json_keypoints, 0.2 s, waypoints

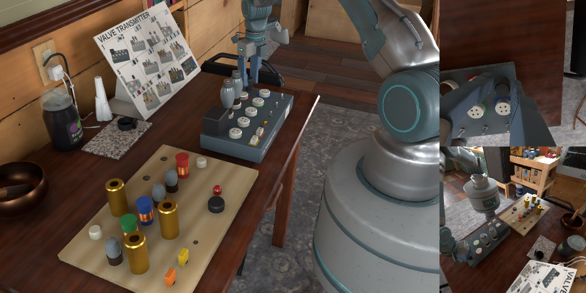R 609 -348 88, 0 0 -100, -20 -98 0, 36. Camera -32 693 696, 48 -64 -59, -80 -60 0
{"arm": {"points": [609.5, -347.7, 207.6, 615.1, -320.6, 87.5, 603.9, -375.8, 87.8]}}

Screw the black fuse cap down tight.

{"arm": {"points": [616.9, -348.9, 206.6, 609.4, -321.7, 86.6, 623.5, -376.2, 86.6]}}
